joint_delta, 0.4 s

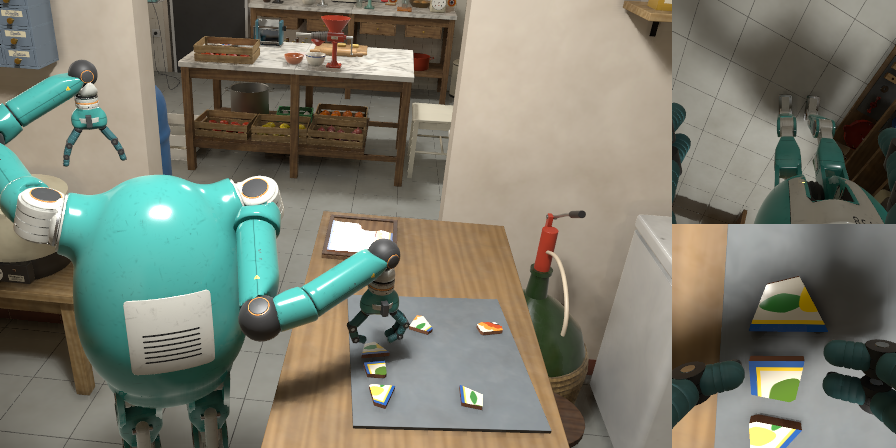R joints -66 -7 86 127 76 -107 21, -261 -459 65, 0 0 -100, -9 -100 0, 48, tips 0 -33 130, 12 32 130, -12 32 131. L joints 100 52 -50 96 -75 115 -19, 420 129 314, 0 0 -100, 0 -100 0, 126, tips 0 75 145, 12 -74 147, -12 -74 147. Torso joints 486. Base. Camera -1354 58 993, 83 -31 -46, -32 -94 4

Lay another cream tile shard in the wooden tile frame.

R508448504451466521509501t500500500i500500500m500500500 L502501501501501501502500 B500500500
